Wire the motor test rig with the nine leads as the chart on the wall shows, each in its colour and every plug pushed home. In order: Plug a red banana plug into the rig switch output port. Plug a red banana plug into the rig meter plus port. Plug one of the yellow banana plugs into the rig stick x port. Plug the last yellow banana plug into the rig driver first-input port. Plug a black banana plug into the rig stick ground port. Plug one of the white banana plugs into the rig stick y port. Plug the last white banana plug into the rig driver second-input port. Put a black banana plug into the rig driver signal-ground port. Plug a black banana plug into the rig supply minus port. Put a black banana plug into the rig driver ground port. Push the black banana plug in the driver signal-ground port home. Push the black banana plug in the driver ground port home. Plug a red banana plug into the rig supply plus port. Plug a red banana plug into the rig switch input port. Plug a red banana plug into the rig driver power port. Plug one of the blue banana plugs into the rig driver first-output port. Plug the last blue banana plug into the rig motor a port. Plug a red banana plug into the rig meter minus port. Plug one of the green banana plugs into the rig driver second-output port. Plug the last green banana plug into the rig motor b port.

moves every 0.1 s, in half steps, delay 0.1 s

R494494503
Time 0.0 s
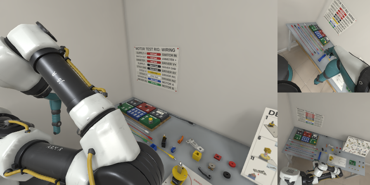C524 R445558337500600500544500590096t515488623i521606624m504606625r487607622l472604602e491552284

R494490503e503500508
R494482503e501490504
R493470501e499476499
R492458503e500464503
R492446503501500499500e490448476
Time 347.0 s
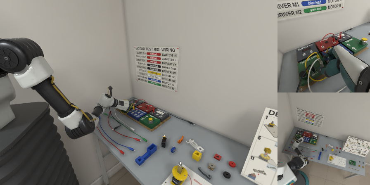C524 R465631479503576565600500496014t515526624i515567625m507543574r490540564l479539558e429588369

hold
hold
R498496501t500504500i500496500
R500496503
Rt500504500i500496500
R498498501t500504500i500495500
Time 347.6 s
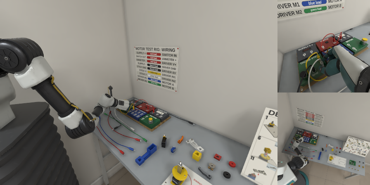C524 R465631479503576565600500496009t515530624i516564625m507543574r490540566l478539559e429588369

hold
Rt500504500i501495500
Rt500504500i501495500
Rt500499500i501495500
R499496498t500505498i500495498
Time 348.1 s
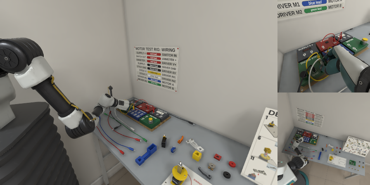C524 R465631479503576565600500496002t515534625i516558626m507543574r490540566l478539559e429588370

R499498496t501518494i502483493m500500498r500501498l501500498
R499502496t503529488i505474487m500500497r500500497
R497504497t504532486i506471485m500500497l501500497
R497510497m500500497r500500497
R499514496m500500497r500500497l500500498
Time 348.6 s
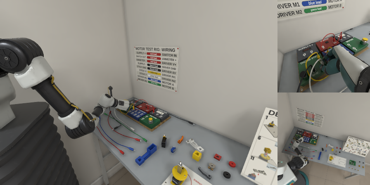C524 R465631479503575566600500496000t516536624i516556625m507544571r490540563l479539557e429588369

R499520496m500500497r500500497l500500498
R499524496m500500497r500500497l500500498
R499526496
R498526494m500500497r500501497l500501498
R498524494
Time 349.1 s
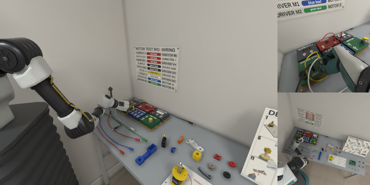C524 R465632479503574567600500496000t519536624i516555625m507544567r491540559l479540554e429588370

Rt500529487m500500497l500501498
Rm500501498r499501499
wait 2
R497504497t500526489i505475488r500501500l500501500
R499496498t498511495i502490495m500500502r500500502l500500502
R498494501t496494500i499507500m499499508r500499506l500499503
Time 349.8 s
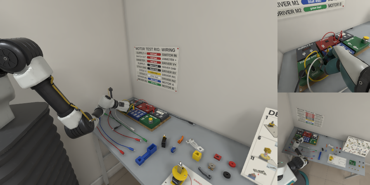C524 R465633479503575566600500496000t519536624i516556625m507545564r490541557l478541552e428588370

R497492497499500498500t496488500i499514500m499499506l501498506
R497476484502498496500t496487501i498515501
R498462468501498492500t498491501i499510501m500500502r500500502l501499504
R500454459492494486500t500497500i500502500m500500502r500500502l500500502
R502460458479490481500t500501500m500500502r500500502
